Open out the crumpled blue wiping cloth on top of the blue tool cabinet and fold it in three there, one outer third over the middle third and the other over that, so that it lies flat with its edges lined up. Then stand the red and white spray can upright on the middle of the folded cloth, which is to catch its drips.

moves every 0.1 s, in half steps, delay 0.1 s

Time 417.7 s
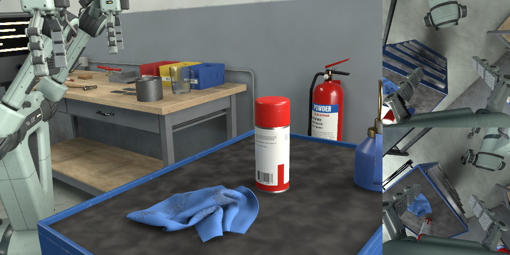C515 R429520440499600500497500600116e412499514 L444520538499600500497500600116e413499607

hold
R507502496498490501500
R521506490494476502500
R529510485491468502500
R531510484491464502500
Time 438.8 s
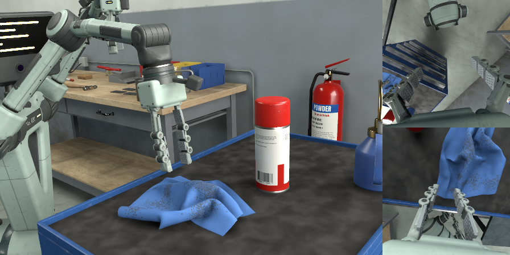C515 R486569436512598486428499430041e420504507 L444520538499600500496500600116e413499607

R501528507
R501522504
R498518501e499498496
R498510501e498496494
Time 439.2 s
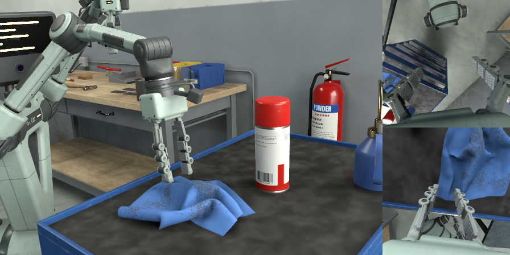C515 R486575437512598486428499430041e421504508 L444520538499600500496500600116e413499607

Re499498498
hold
hold
R496502495
R491504492
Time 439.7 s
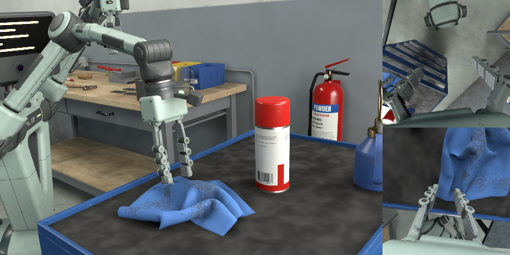C515 R485575437512598486428499430041e421504508 L444520538499600500497500600116e413499607

R492506494
R499508498
R500508500
hold
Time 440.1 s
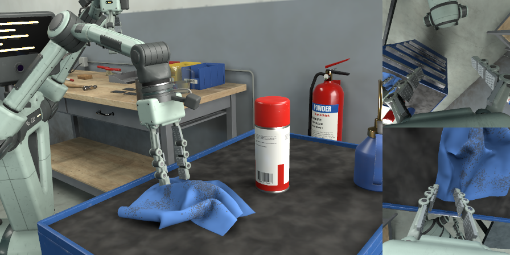C515 R484576436512598486428499430041e421504507 L444520538499600500496500600116e413499607

hold
hold
R500504500501500502490
R500506500501500502490
R502506499500498500490
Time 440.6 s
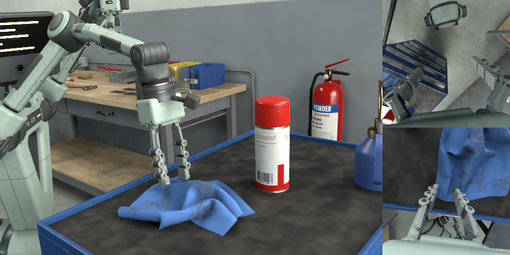C515 R484576436512598487428500430041e421504507 L444520538499600500497500600116e413499607

hold
R500506500498500501490
R500506500498500501490
hold
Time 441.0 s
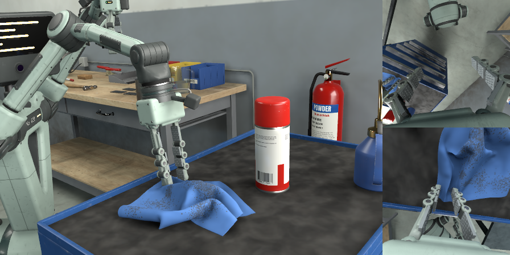C515 R484576437512598487429500430023e420504507 L444520538499600500496500600116e413499607

hold
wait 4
R499506498501500502490
R499506498501500502490
R499506498500500500490
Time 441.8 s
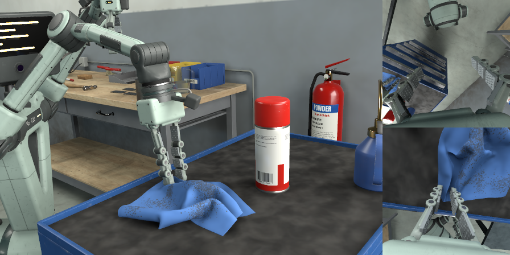C515 R484576437512598487429500430022e420504507 L444520538499600500496500600116e413499607

hold
R500506500498500501493
hold
hold
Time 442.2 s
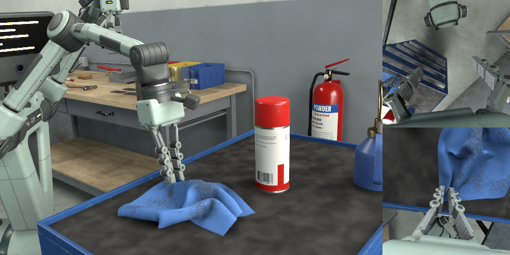C515 R484576437512598487429499430007e420504507 L444520538499600500496500600116e413499607

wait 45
R502504499500500500495
R502506499
hold
hold
hold
